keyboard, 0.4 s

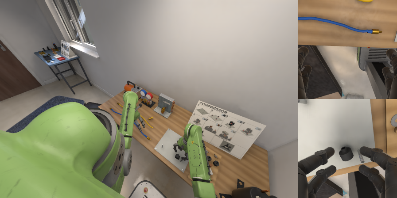R 225 753 240, -6 99 -10, 61 -4 -79, 41, tips 19 -29 147, 18 29 147, -18 28 147, -18 -29 147. L -107 645 414, 0 100 0, 79 0 -61, 126, tips 18 74 147, 18 -74 147, -18 -74 147, -18 74 147. Base. Camera 825, 0 69 72, 100 0 0

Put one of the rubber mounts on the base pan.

R> a2 f10 w5 q15 j3
